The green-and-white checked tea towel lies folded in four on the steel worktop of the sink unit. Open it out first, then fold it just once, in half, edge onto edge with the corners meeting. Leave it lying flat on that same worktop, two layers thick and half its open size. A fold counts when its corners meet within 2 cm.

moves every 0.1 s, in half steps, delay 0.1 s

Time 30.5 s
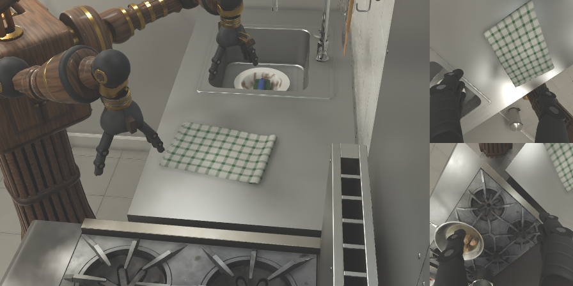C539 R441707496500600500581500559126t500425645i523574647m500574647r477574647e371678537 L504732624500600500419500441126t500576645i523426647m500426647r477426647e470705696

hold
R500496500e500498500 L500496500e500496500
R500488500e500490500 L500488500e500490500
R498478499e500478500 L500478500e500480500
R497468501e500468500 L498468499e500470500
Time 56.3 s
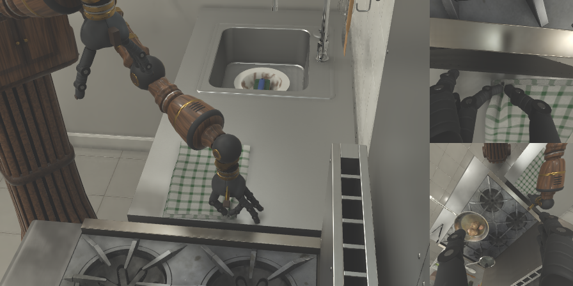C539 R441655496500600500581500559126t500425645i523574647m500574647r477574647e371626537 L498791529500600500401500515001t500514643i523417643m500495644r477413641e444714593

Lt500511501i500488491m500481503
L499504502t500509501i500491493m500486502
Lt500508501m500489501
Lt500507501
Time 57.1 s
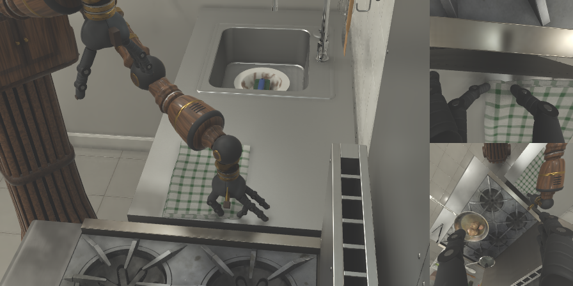C539 R441655496500600500581500559126t500425645i523574647m500574647r477574647e371626537 L498792529500600500401500515034t500525644i523398630m500473646r477398629e444714593

Li500506505r500506505
Li500506505m500509498r500506505
Lt500497500i500506505m500501501r500506505
L500498500t500499501i500507505m500497502r500507505
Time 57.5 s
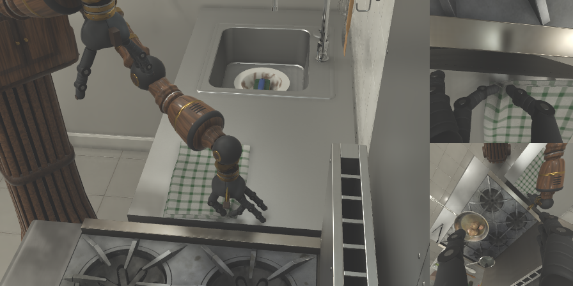C539 R441655496500600500581500559126t500425645i523574647m500574647r477574647e371626537 L498793529500600500401500515010t500516642i523404635m500489642r477404634e444714593

L500488500t500500502i500506504m500496502r500504503
L500476500t500501502i500501501m500496502r500499499
L500470500i500499499r500498498
L499470502t500509501i500487490m500492502r500489491
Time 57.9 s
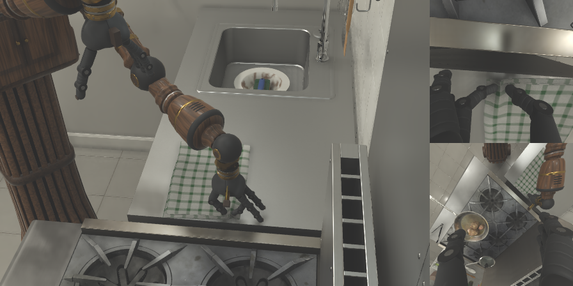C539 R441655496500600500581500559126t500425645i523574647m500574647r477574647e371626537 L498790529500600500401500515013t500516643i523410639m500486645r477409638e444715593

L499480502t500508501r500491493
Li500491493r500491493
Li500496496
hold
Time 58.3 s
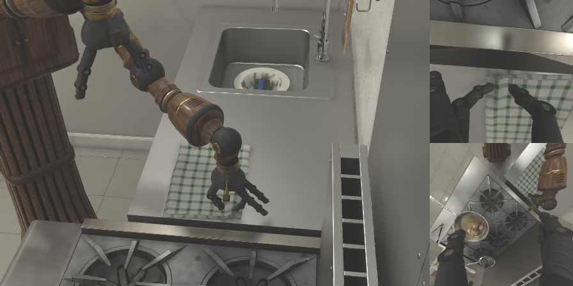C539 R441655496500600500581500559126t500425645i523574647m500574647r477574647e371626537 L498786529500600500401500515027t500523645i523399631m500479646r477399631e443717594

L498500499t500499500m500501500
L485508501t500496499i500498498m500506498r500501500
L472518503t500498500m500502500r500500499
L479522502t500497499m500505499r500500499
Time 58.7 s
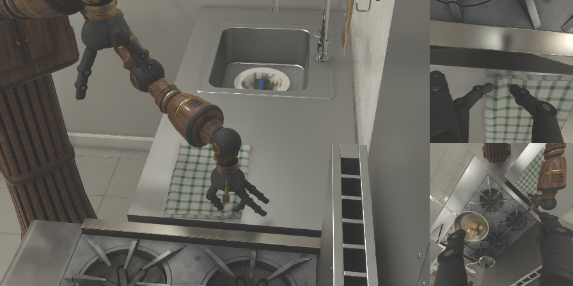C539 R441655496500600500581500559126t500425645i523574647m500574647r477574647e371626537 L497787529500600500401500515026t500523645i523401632m500479646r477398630e442718594

L494520498t500500501i500496496m500498501r500498499
L503518499r500499500
L504518501
L502512501
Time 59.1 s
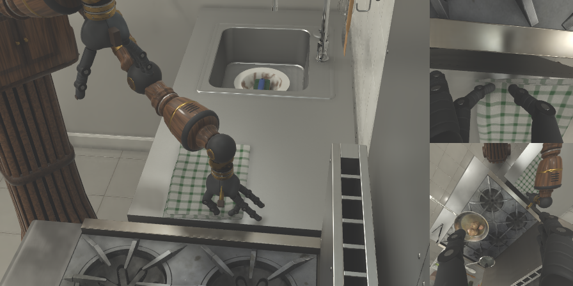C539 R441655496500600500581500559126t500425645i523574647m500574647r477574647e371626537 L494792529500600500401500515023t500522645i523401632m500481646r477397628e441719594

hold
hold
Lt500501500m500498501
Lt500497500m500501501
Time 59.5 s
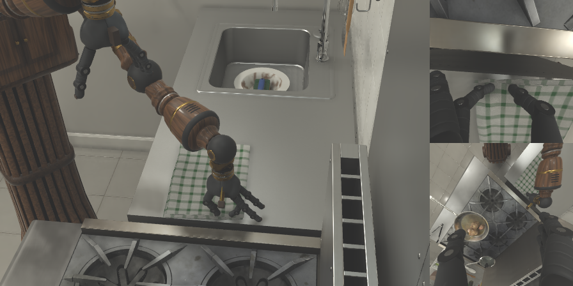C539 R440655497500600500581500559126t500425645i523574647m500574647r477574647e371626537 L494792529500600500401500515023t500521645i523401633m500481646r477398629e441718594

Lt500495500m500504501
hold
Lt500495500m500504500
Lt500495500m500505500
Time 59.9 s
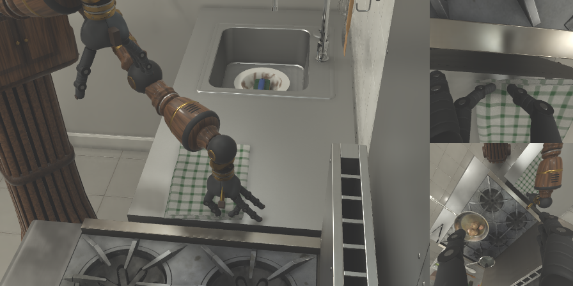C539 R441655497500600500581500559126t500425645i523574647m500574647r477574647e371626537 L494792529500600500401500515017t500519645i523401633m500483646r477398629e441718594

Lt500495500
Lt500495500m500501500
Lt500497499i500496497m500503499
Lt500493497i500498498m500510496r500502501
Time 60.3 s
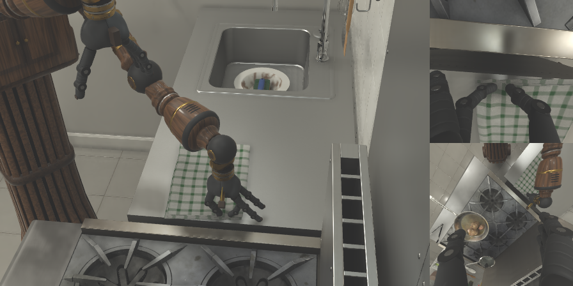C539 R441655497500600500581500559126t500425645i523574647m500574647r477574647e371626537 L495792529500600500401500515014t500516646i523401633m500485647r477398629e441718594

Lt500489495i500502502m500516494r500505505
Lt500488495i500506505m500517493r500506505
Li500506505m500511496r500506505
Li500506505m500507498r500506505
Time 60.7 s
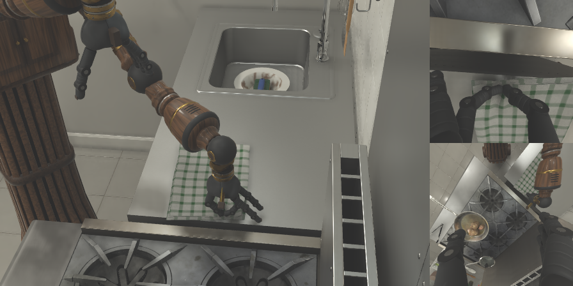C539 R441655496500600500581500559126t500425645i523574647m500574647r477574647e371626537 L494793529500600500401500515000t500509642i523403634m500496642r477403634e441718594

Li500506505r500507505
Lr500507505
Lt500494498i500504503m500507497
Li500503502r500505503
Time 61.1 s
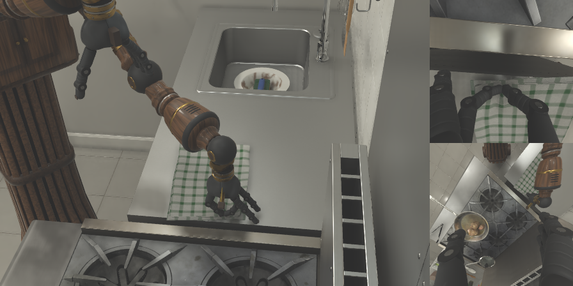C539 R441655496500600500581500559126t500425645i523574647m500574647r477574647e371626537 L494793529500600500401500515000t500509642i523410639m500496643r477410639e441718594

L500496500r500503502
L502480501503500503500i500501500
L503462505506500506500m500508497r500502501
L503446511510500507500t500493498i500501501r500501500
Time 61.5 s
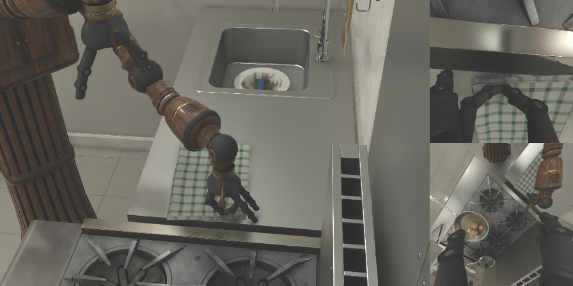C539 R441655496500600500581500559126t500425645i523574647m500574647r477574647e371626537 L495790529498600502401498515000t500509643i523413641m500496643r477413642e442718594

L500452513511500506500i500505503
L500472506t500502502i500490493m500496503r500487491
Lt500498502i500485488m500499503r500482487
Li500483487m500500502
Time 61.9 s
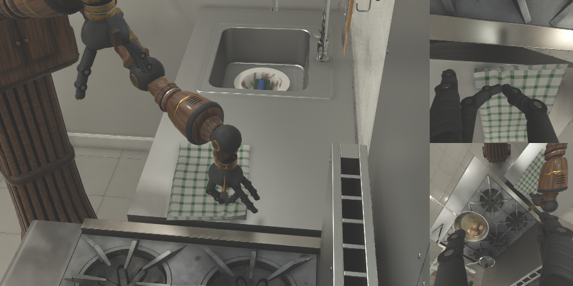C539 R441655496500600500581500559126t500425645i523574647m500574647r477574647e371626537 L495782531495600507401494515000t500509644i523411640m500494645r477409638e443715593

Lt500498500m500501500
L506500500498498499500t500502500i500496496m500498500
L518502497497498497500t500509500i500498498m500491500
L527504494494496494500t500517500i500498498m500483500
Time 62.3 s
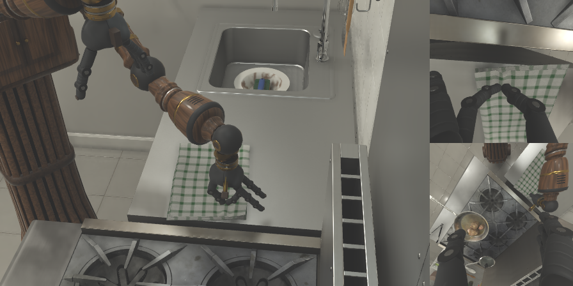C539 R441655496500600500581500559126t500425645i523574647m500574647r477574647e371626537 L496782531495600506401494514000t500509645i523400631m500492647r477398629e444715593

L530506493494496494500t500518499i500496496m500482500
L529506495494496492500t500514499
L527506494494496492500
L523510495494496494500t500504500i500497498m500497500
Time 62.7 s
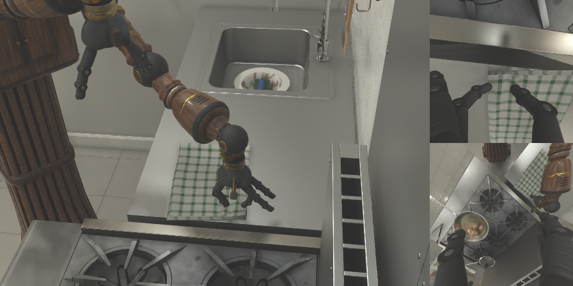C539 R441655496500600500581500559126t500425645i523574647m500574647r477574647e371626537 L503784529501600502401500512034t500526645i523400632m500475647r477397629e446711592

L514510496
L504512499i500497497
L500512500i500499499
L500510500
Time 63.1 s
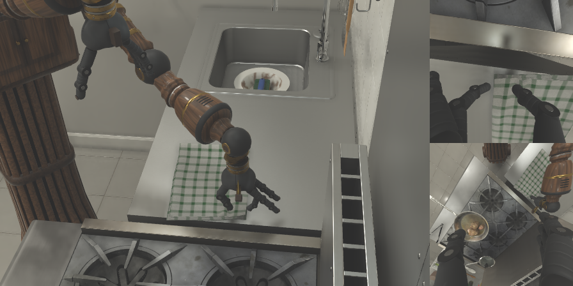C539 R441655496500600500581500559126t500425645i523574647m500574647r477574647e371626537 L505786529502600500401502510038t500529645i523398629m500473647r477397629e448708591

hold
hold
hold
L499504502
L500512500
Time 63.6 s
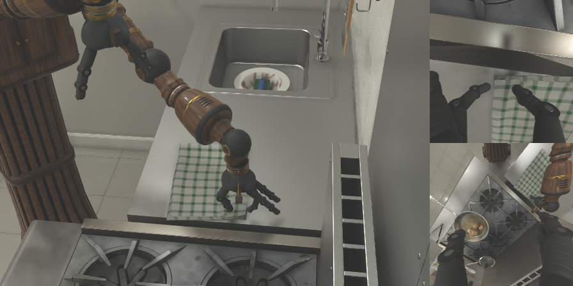C539 R441655496500600500581500559126t500425645i523574647m500574647r477574647e371626537 L505787528502600500401502510038t500529645i523398629m500473647r477397629e448707591

L500516500
L498516499
L497516501e509466484
Le507474490
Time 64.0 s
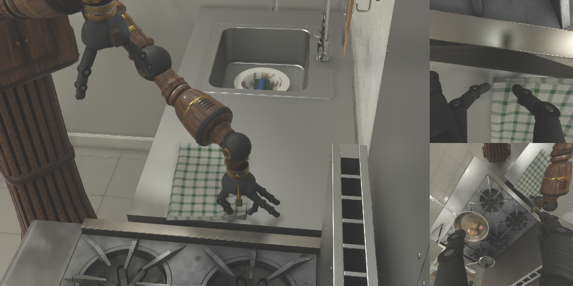C539 R441655496500600500581500559126t500425645i523574647m500574647r477574647e371626537 L505791529502600500401502510038t500529645i523398629m500473647r477397629e450703589

hold
Lt500501500
hold
Lt500495500m500505500
L496500501t500495500e491526510
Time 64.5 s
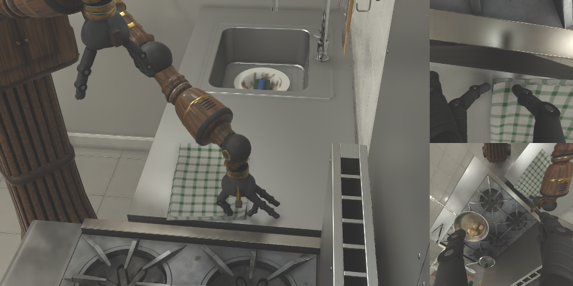C539 R441655496500600500581500559126t500425645i523574647m500574647r477574647e371626537 L505792529502600500401502510038t500529645i523398629m500473647r477397629e450700587

L492500499m500505500e487540515
Re500500500 L491500501t500495500m500505500e487532513
L493500502t500495500m500505500e491522508
L494500500m500505500
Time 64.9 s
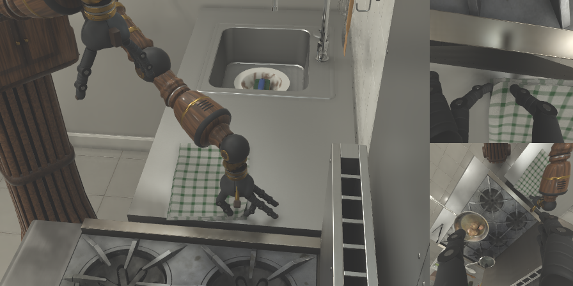C539 R441655496500600500581500559126t500425645i523574647m500574647r477574647e371626537 L504792529502600500401502510028t500524645i523398629m500478647r477397629e448706590

L494500500t500496500m500505500
Lt500496500m500505500
L496500501t500496500m500505500
L494500500t500496500m500505500
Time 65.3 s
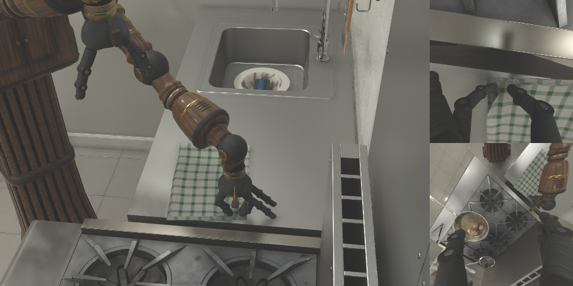C539 R441655496500600500581500559126t500425645i523574647m500574647r477574647e371626537 L503792529502600500401502510017t500519645i523398629m500484647r477397629e447709591

L493500502t500496500m500506500
L493500502t500496500m500506499
L496500501t500495500m500507499
L496502501t500495500m500508499
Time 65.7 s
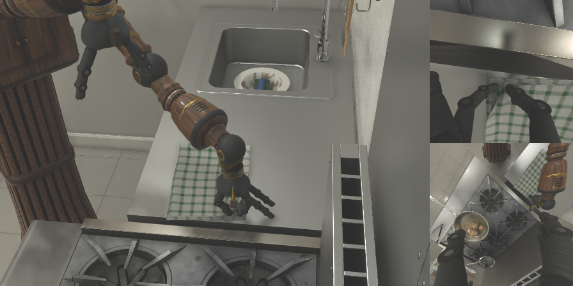C539 R441655496500600500581500559126t500425645i523574647m500574647r477574647e371626537 L502792529502600500401502510011t500516645i523398629m500487648r477397629e446712592

Lt500495500
Lt500494500m500503499
Lt500496499m500508497
Lt500491496i500504503m500517493r500502502
Lt500487494i500506505m500524489r500506505
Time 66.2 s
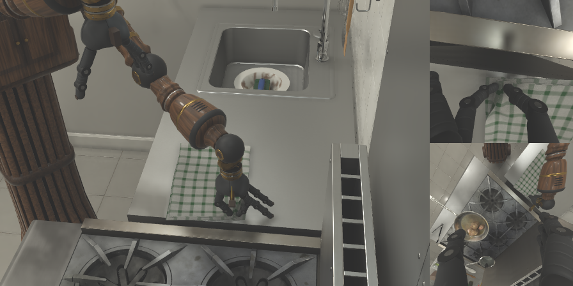C539 R441655496500600500581500559126t500425645i523574647m500574647r477574647e371626537 L501792529503600500401503510007t500513646i523398629m500488648r477397629e445712592

Lt500487494i500506505m500525488r500508506
Li500506505r500507506
Li500506505r500506505
Li500507505r500507505
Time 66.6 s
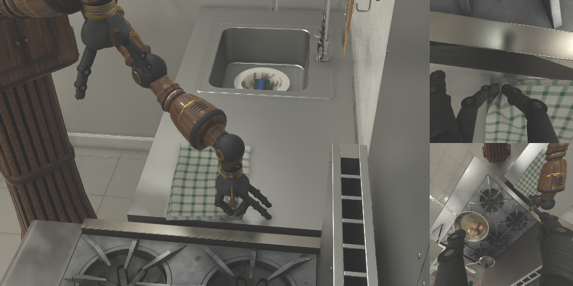C539 R441655496500600500581500559126t500425645i523574647m500574647r477574647e371626537 L501791529503600499401503510000t500509644i523405635m500491647r477405635e445712592

L497498503502500501500i500507504r500506504
L499482504505500504500i500505503
L500464506508500507500i500506503r500504502
L500448513511498510500i500507504r500505503
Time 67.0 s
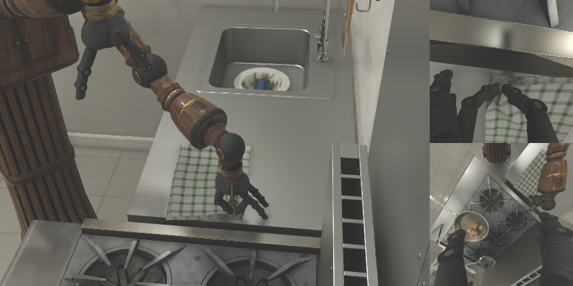C539 R441655496500600500581500559126t500425645i523574647m500574647r477574647e371626537 L501789529501600502401501510000t500509644i523412640m500492647r477411640e445712592

L498454514510498509500r500505503
L499474508505500504500i500506503r500505502
Lr500503501
Lr500502501
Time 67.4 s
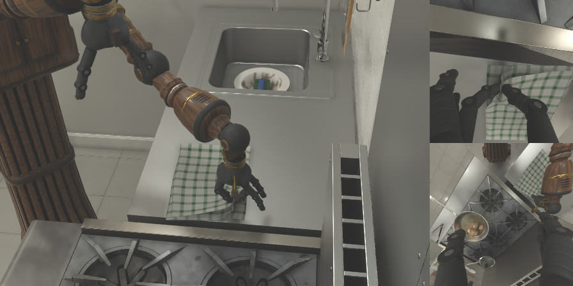C539 R441655496500600500581500559126t500425645i523574647m500574647r477574647e371626537 L501782532496600508401496509000t500509644i523419644m500492647r477418643e447709591

Li500502501r500504502
hold
Lr500503501
Lr500502500
Lr500501500
